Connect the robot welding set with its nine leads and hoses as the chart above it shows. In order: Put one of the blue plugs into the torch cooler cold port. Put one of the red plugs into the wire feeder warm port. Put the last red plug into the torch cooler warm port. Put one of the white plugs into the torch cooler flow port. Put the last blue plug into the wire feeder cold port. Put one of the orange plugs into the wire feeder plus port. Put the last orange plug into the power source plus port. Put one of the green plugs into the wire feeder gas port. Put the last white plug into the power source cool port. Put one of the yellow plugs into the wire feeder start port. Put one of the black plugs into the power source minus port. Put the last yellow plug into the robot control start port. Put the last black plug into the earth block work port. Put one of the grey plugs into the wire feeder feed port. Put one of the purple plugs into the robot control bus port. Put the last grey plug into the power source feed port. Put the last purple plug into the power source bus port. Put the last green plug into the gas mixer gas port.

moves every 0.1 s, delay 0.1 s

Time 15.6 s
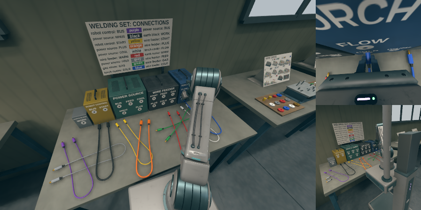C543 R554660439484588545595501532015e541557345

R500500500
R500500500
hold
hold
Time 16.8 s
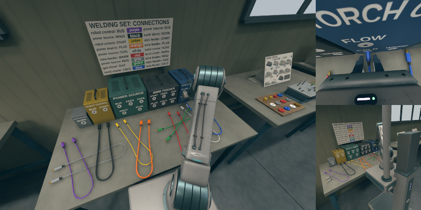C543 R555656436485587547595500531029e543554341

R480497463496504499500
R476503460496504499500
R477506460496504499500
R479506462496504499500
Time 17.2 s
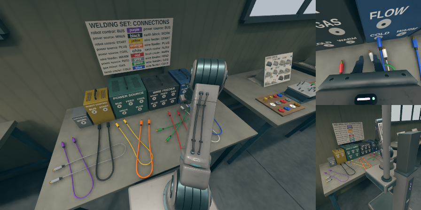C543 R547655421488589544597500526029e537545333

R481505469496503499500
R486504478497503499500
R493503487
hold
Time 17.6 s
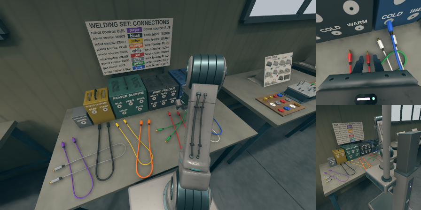C543 R540657409491591541598500521029e531540327

R500500499499500500500
R500500500
hold
R500505500500499500500
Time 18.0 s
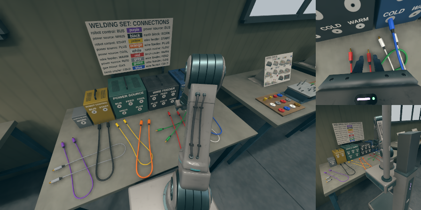C543 R540657408491591540598500521029e530539326

R501513500501497500500
R502520501501497500500
R502522500
R500520500
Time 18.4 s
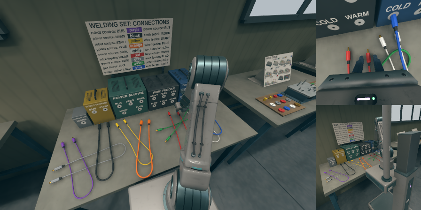C543 R540663408490591541597500524029e534541329

R500518500
R500513500
R500506500
hold
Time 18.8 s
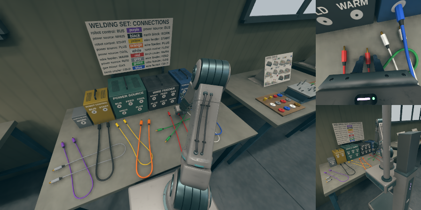C543 R540670408490591541597500524029e539545332

hold
R500500500500500500471
hold
hold
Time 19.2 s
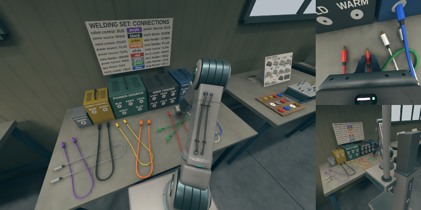C543 R540670408490591541597500524015e539545332

hold
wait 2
R498487504501499501500
R495475509501497501500
R490471518503495501500
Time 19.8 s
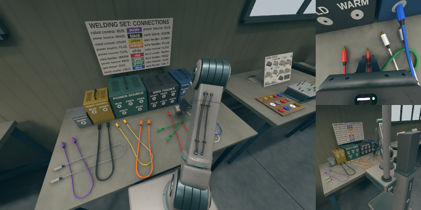C543 R540668409489591541597500525015e538545332

R486478525504493501500
R488489527504494501500
R491498522
R494502512
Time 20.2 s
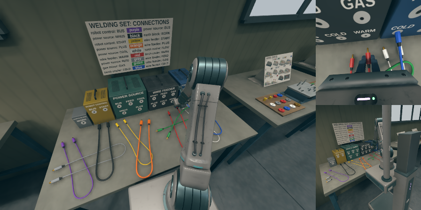C543 R535659418485589544595500532015e535544331

hold
R500500500501499500500
hold
R500500500
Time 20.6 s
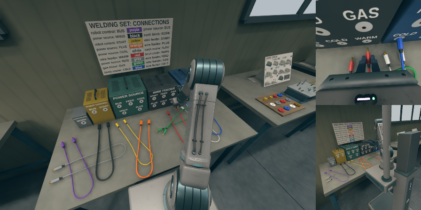C543 R534660421484588545594500534015e536545333

hold
R500499502
R498499508499500500500
R496499512
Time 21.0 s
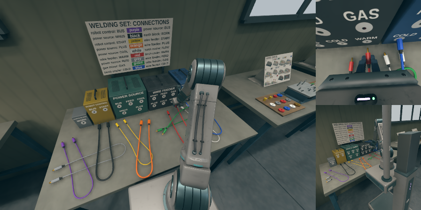C543 R534660422484588545594500534015e535545333

R494500513e487505509
R496500511e489505507
R496499511e492505506
R497500510e495505506
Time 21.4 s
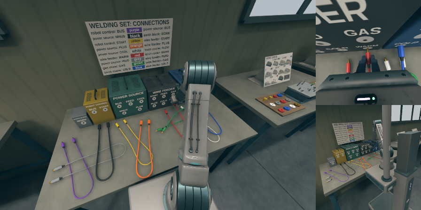C543 R532660427484588544594500534015e531547337

R496500511e495505506
R496500513e495505506
R496500514e495506506
R495500515e497506506
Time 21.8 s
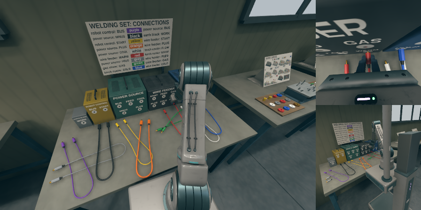C543 R531660430484589543594501534015e529549339

Re499504503
hold
hold
hold
hold
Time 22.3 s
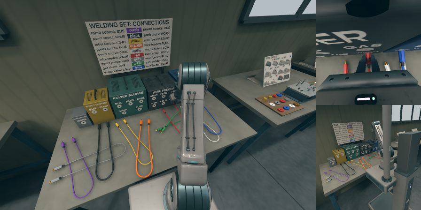C543 R530659431484589542594501534015e527550341

R499500505
R501500500
hold
R500499500
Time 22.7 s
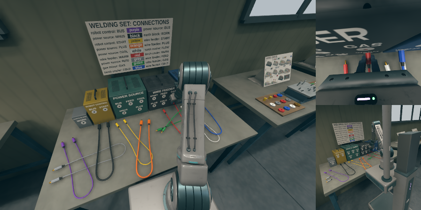C543 R531660430484589543594500534015e529549339

R500499500
hold
R500499500500500500514
hold
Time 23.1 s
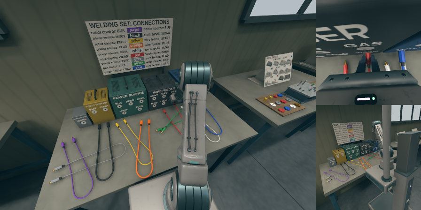C543 R531660430484588544594500534017e529549338

hold
hold
R500499499
R500490494
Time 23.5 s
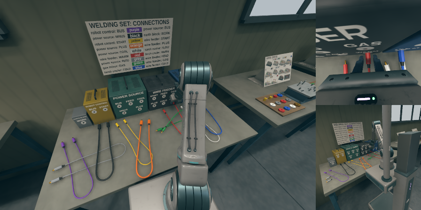C543 R531659430484588544594500534029e529549338

R498482488499501500500
R484483480497502499500
R468493475494504498500
R461503474493504497500
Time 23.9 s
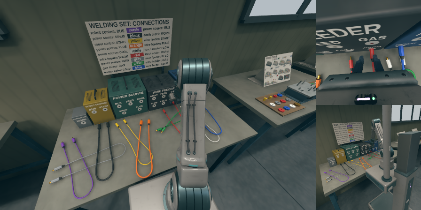C543 R526654424486590542595500532029e525545334

R464508476493504498500
R473508481495504498500
R481506487496503499500
R489503493
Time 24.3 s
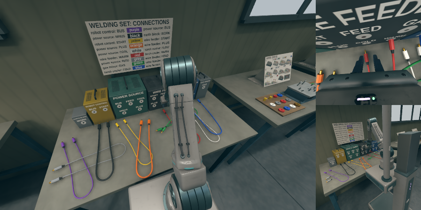C543 R513656415491593535597500526029e513542329

hold
hold
hold
R501505501502497500500
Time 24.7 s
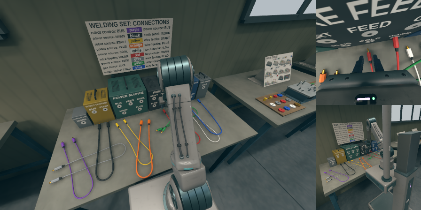C543 R511657414491594534597500525029e510542329

R502510501504494501500
R503513500505492502500
R502514500505492502500
R501516500504495501500
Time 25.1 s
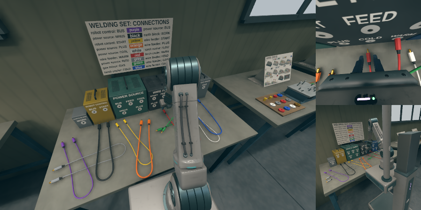C543 R512661414486592538594500534029e516543331

R500518500
R499518500
R500516500
R500510500
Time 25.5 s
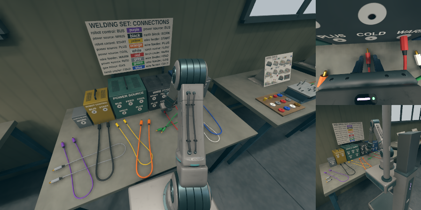C543 R512668414485591540593500536029e523546335

hold
hold
R500500500500500501471
hold
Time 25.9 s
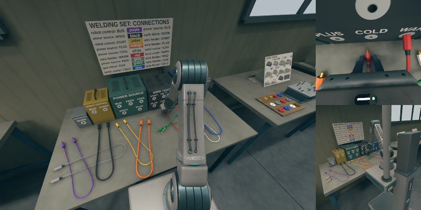C543 R512670414485590540593500536029e524547336

R501500500500500500500
hold
hold
hold
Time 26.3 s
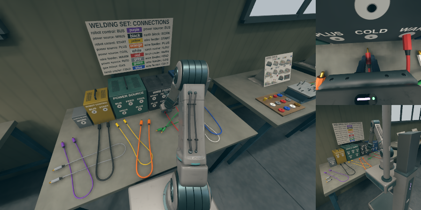C543 R512670414484590540593500537015e525547337

R507489502
R514476504
R522464507
R527458508501500500500
